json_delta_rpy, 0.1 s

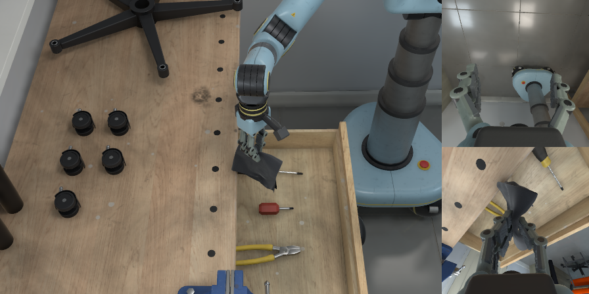R 528 -512 238, 12 2 -99, -70 71 -7, 5. L 615 241 204, -1 0 -100, 0 -100 0, 104. Camera 1361 -504 1362, -60 -7 -80, -3 100 -6

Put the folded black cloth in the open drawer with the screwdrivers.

{"right": {"position": {"x": 7.7, "y": 19.6, "z": -9.1}, "rotation": {"roll": -0.6, "pitch": 0.1, "yaw": 6.8}, "grip": 0.00}}
